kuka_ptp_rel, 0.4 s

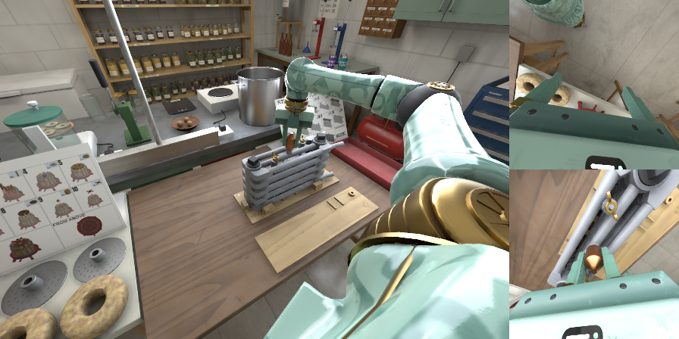R joints 110 81 -102 86 128 -110 -81, 439 -550 224, 0 1 -100, -86 -51 -1, 29. L joints -18 82 49 134 158 -144 99, 298 399 289, -1 -1 -100, -1 100 -1, 110. Torso joints 311. Base. Head -46 40. Camera 135 -61 584, 53 -55 -65, -72 -69 0

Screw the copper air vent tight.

R: PTP_REL {A1 6.85, A2 -0.10, A3 -7.69, A4 0.23, A5 0.53, A6 1.30, A7 50.30}
R: GRIP(0.2)
L: PTP_REL {A1 1.73, A2 -0.22, A3 -1.07, A4 0.08, A5 1.22, A6 -1.28, A7 1.21}
SET_torso({t1 -1.4})
